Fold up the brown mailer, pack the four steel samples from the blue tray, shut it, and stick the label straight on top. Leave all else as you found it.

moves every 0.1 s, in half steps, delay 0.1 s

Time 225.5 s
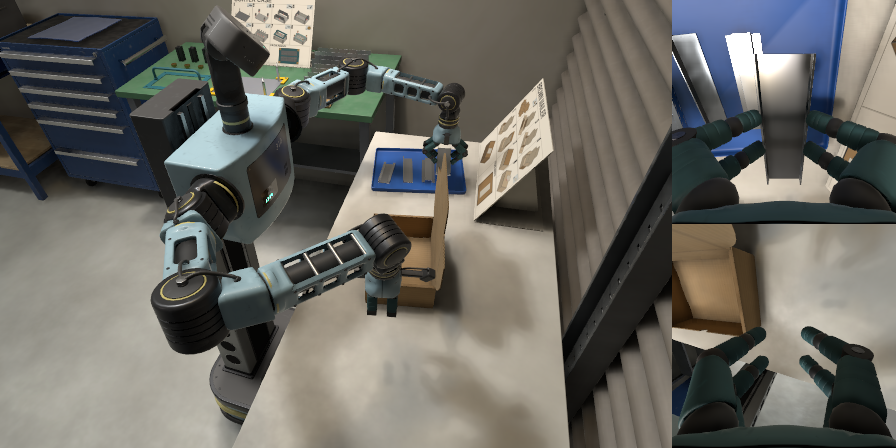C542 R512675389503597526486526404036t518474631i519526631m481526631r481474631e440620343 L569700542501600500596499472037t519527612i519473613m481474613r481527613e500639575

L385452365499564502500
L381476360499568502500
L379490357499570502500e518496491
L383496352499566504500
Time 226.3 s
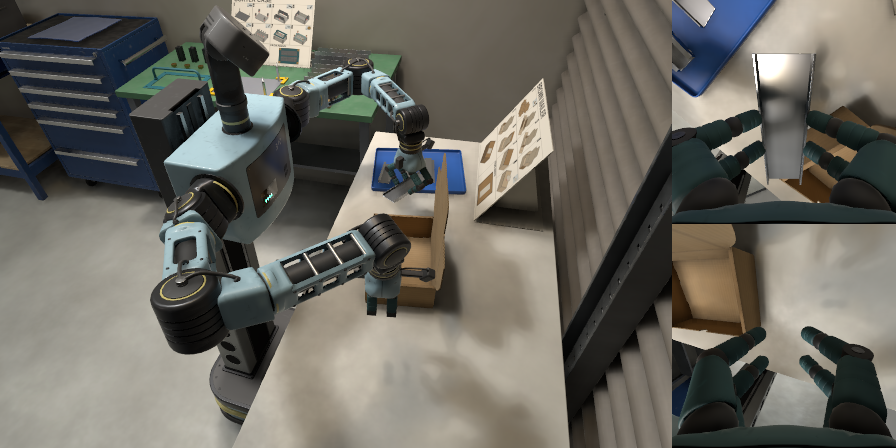C542 R512675389503597526487526404036t518474631i519526631m481526631r481474631e440620343 L537694498501600501561500421037t519527612i519473613m481474613r481527613e506639570

L466498315497504501500e599508347
L473498313497498501500e584506334
L477498312497496501500e566506324
L478498323498496499500e545504330
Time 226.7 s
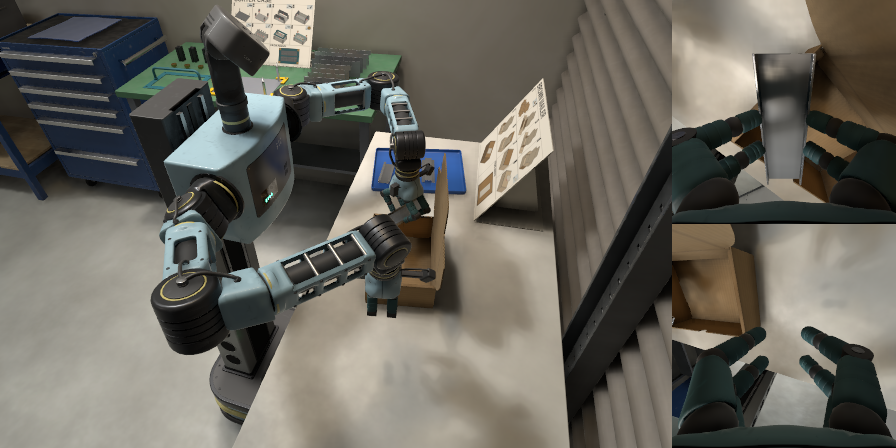C542 R512675389503597526487526404036t518474631i519526631m481526631r481474631e440620343 L532694464500600501559501419037t519527612i519473613m481474613r481527613e525641540

L479502342498496499500
L483514375496496499500
L487532410496496499500
L490560444
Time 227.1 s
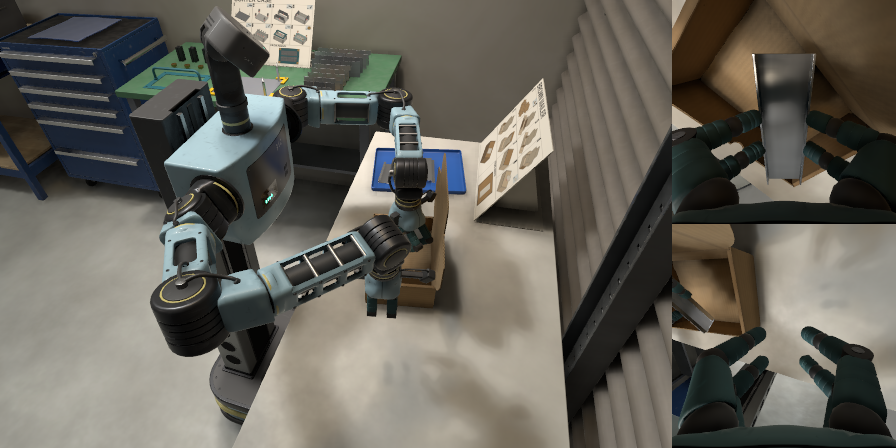C542 R512675389503597526487526404036t518474631i519526631m481526631r481474631e440620343 L529696442499600501561501421037t519527612i519473613m481474613r481527613e528642518

L494590471
L497602489
L498598499
L497580501
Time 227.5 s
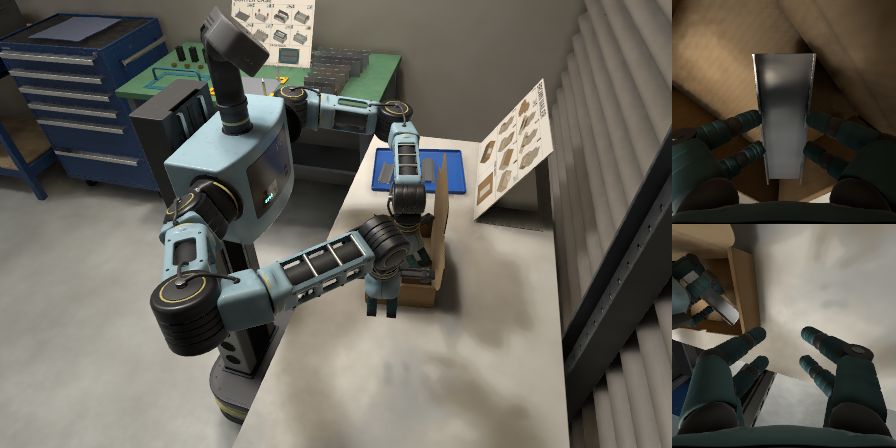C542 R512675389503597526487526404036t518474631i519526631m481526631r481474631e440620343 L529711438499600501561501421037t519527612i519473613m481474613r481527613e527649514

L497564501
L497544501
hold
L499510504
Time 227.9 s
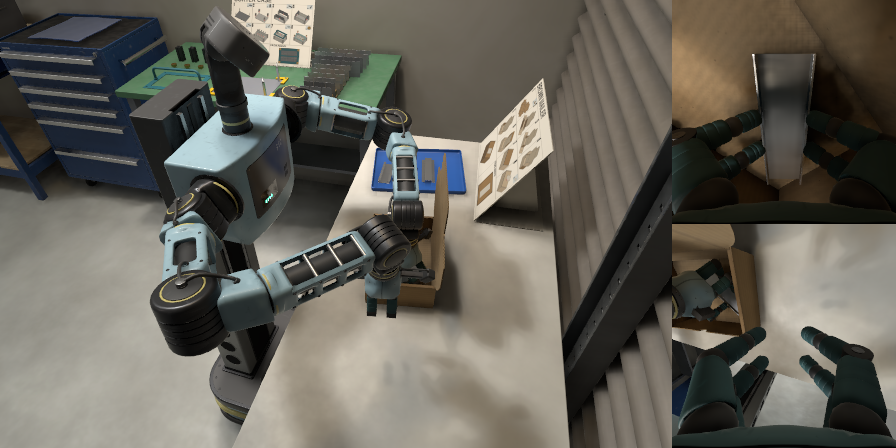C542 R512675389503597526487526404036t518474631i519526631m481526631r481474631e440620343 L529720438500600500561500421037t519527612i519473613m481474613r481527613e526652513

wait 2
Lt500489495i500518491m500517491r500482491
Lt500496499i500506498m500506498r500494498
Lt500501501i500498502m500498502r500502502
Lt500502502i500497503m500497503r500503503
L499498502t500502502
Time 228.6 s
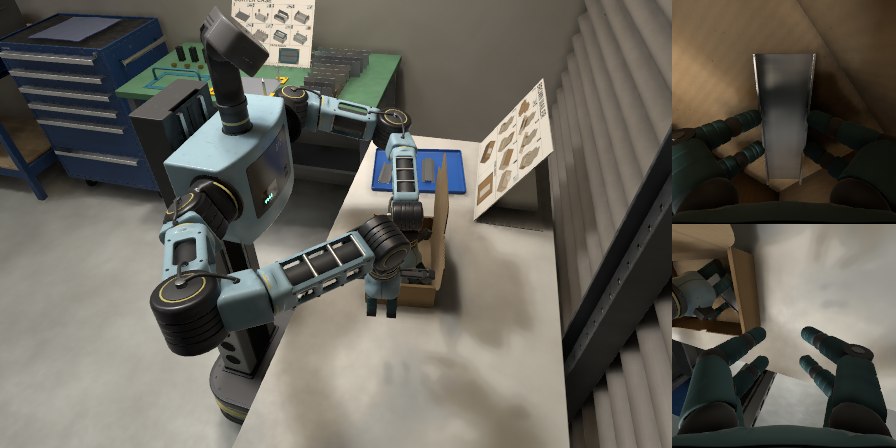C542 R511675389503597526487526404036t518474631i519526631m481526631r481474631e440620343 L529719438500600500561500421040t519528614i519472614m481472614r481529614e526652514

L499476502i500498502r500502502
L499446502
L499404502m500499501
L499378504t500501501i500499500m500499500
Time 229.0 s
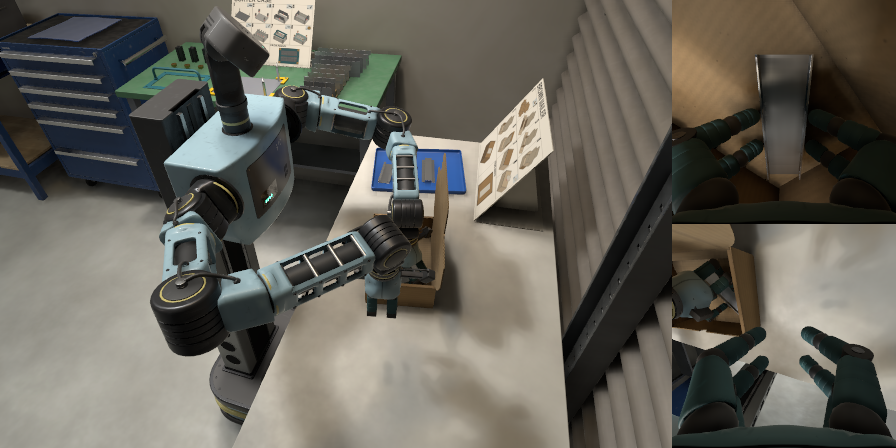C542 R512676389503597526487526404036t518474631i519526631m481526631r481474631e440620343 L529715438500600500562500421044t519530615i519470616m481470616r481531616e527650514

L498384512t500502500r500501499
L500404527m500499499
L504436554502502501500t500501500
L507462584m500499500
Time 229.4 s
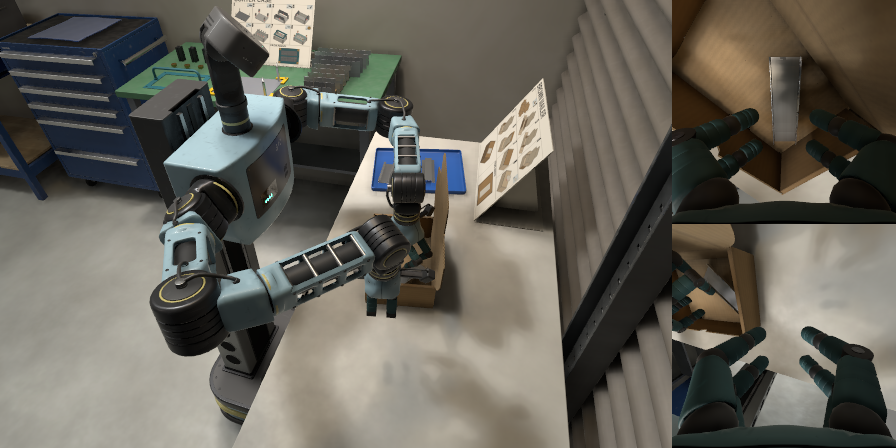C542 R511675389503596526487526404036t518474631i519526631m481526631r481474631e440620343 L529697440500600500561499421047t519532615i519469616m481469616r481532615e528642518

L510480621502504501500i500499499m500499500
L511492650500504500500
L513498670499506502500
L515500679501506503500
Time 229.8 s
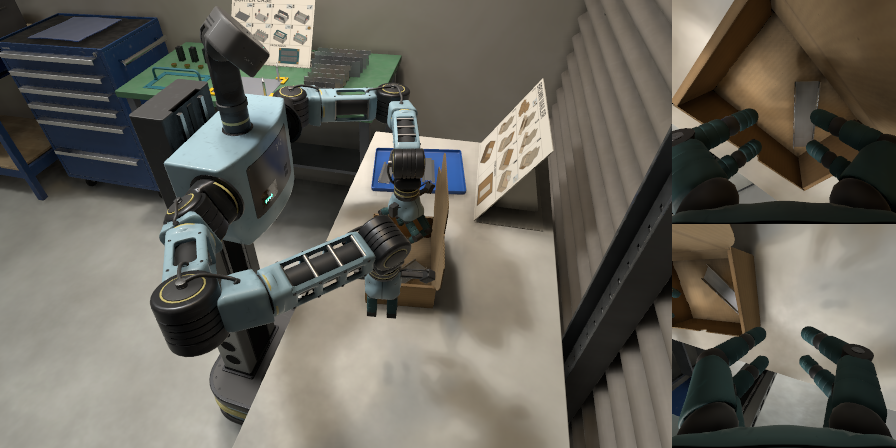C542 R512675389503596526487526404036t518474631i519526631m481526631r481474631e440621343 L531694459501600499560499420047t519532616i519468615m481468616r481532615e525641540

L514500683
L512500682
L505500682502492501500
L499502682502478501500
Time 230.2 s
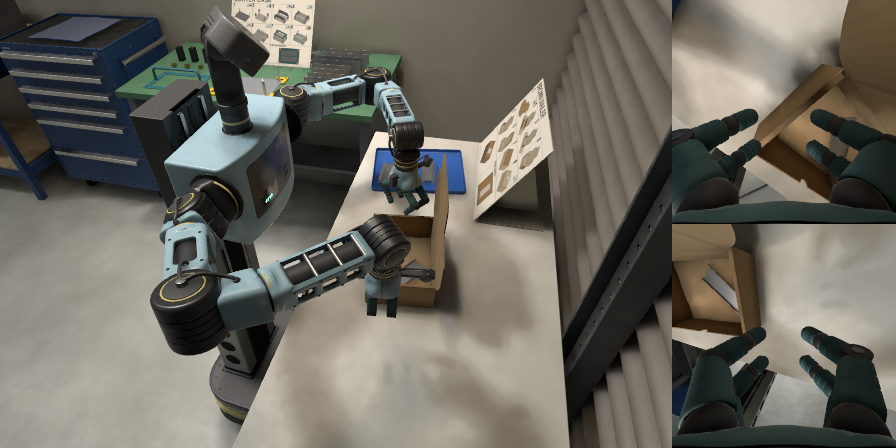C542 R512675389503596526486526404036t518474631i519526631m481526631r481474631e440621343 L534694488500600499558499419047t519532616i519468615m481468616r481532615e510640565

L489502681502460501500
L481504681504446501500
L476504677504436501500
L472510674504432501500e347476559
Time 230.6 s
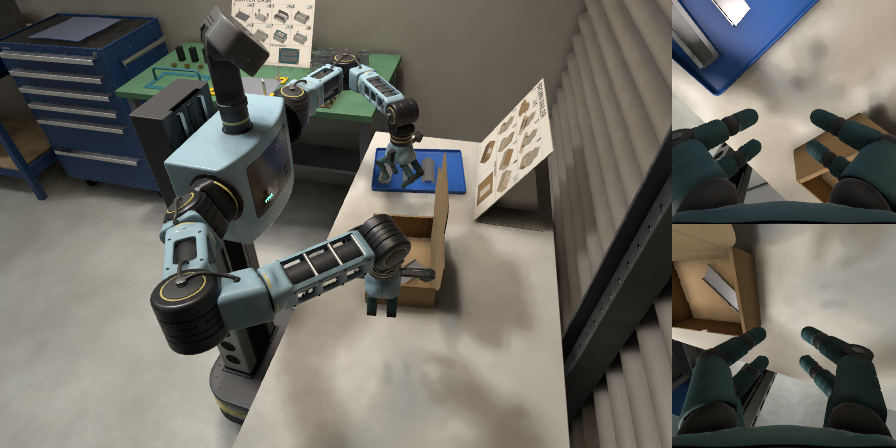C542 R512675389503597526487526404036t518474631i519526631m481526631r481474631e440621343 L533694517501600499574499433047t519532616i519468615m481468616r481532615e486636583

L472526661502436501500e363480536
L475542645502444501500e384486522
Re499492502 L478550617502456501500e417490511
L482546589502466501500
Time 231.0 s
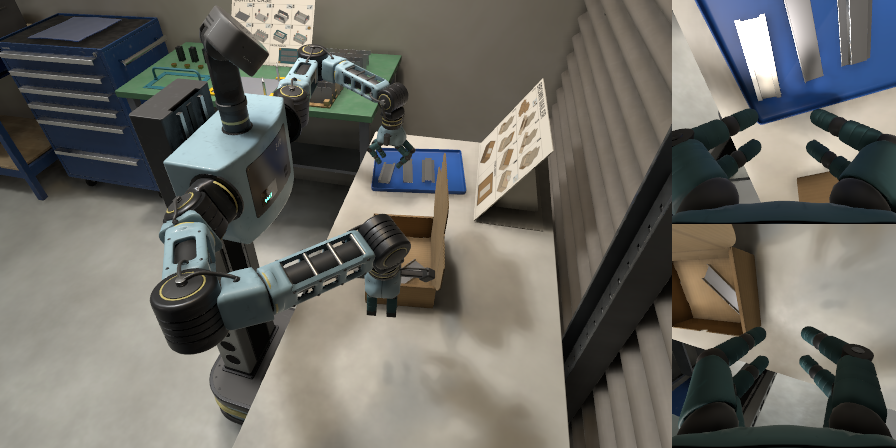C542 R511675389503597526486526404036t518474631i519526631m481526631r481474631e440620343 L529699543500600499593499462047t519532616i519468615m481468616r481532615e466633588

L489530553
L493516527
hold
hold
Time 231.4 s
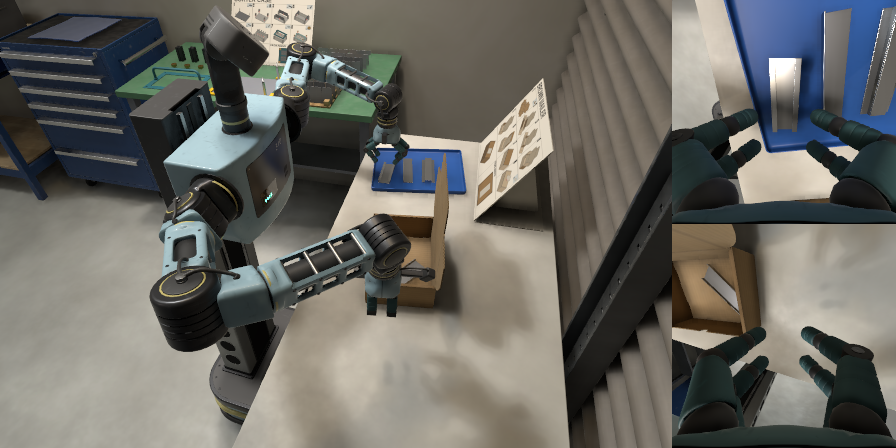C542 R512675389503597526486526404036t518474631i519526631m481526631r481474631e440619343 L527704552500600500596500473047t519532616i519468615m481468616r481532615e462633588

hold
L503516509i500501500m500501500r500499500
L508534521t500499499i500501499m500501499r500499499
L512548529
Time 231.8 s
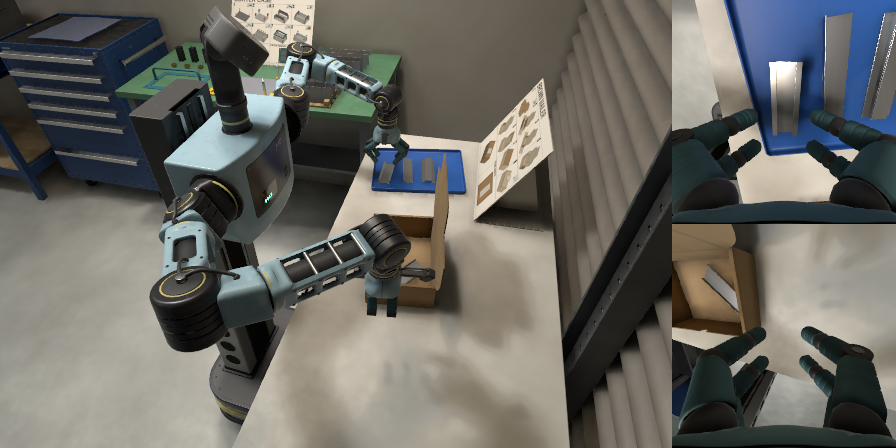C542 R512675389503597526487526404036t518474631i519526631m481526631r481474631e440619343 L528706553500600500596500473047t519532615i519469615m481469615r481531615e462633588

L511554531t500499499m500501499
L507552523
L503548516
L500544506
